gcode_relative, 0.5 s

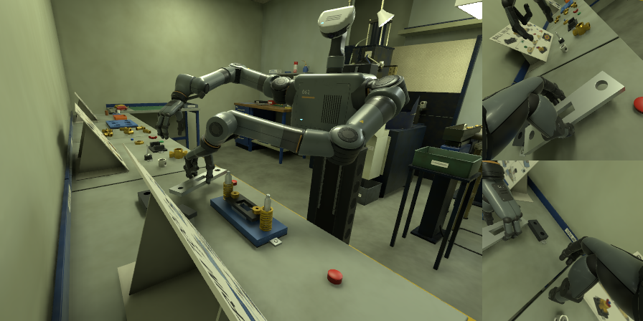R 564 -388 1037, 2 0 -100, 96 27 2, 62, tips 16 7 124, 27 86 125, 6 86 125, -13 40 67. L 579 -169 919, -1 0 -100, -25 97 1, 48, tips 16 -15 124, 27 -80 125, 6 -80 125, -13 -42 57. Base. Camera 998 480 1232, -65 -69 -31, -73 68 2

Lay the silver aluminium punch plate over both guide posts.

T1 G91 G1 X0.0 Y0.0 Z0.0 A0.0 B0.0 C0.0 S62.3
T2 G91 G1 X3.8 Y83.6 Z72.5 A0.2 B-0.4 C26.4 S32.8
T2 M100 (thumb) 0.8 -7.4 -3.0
T2 M100 (index) 0.0 2.4 -0.8
T2 M100 (middle) 0.0 2.3 -1.7
T2 M100 (ring) -0.1 -0.8 -1.0
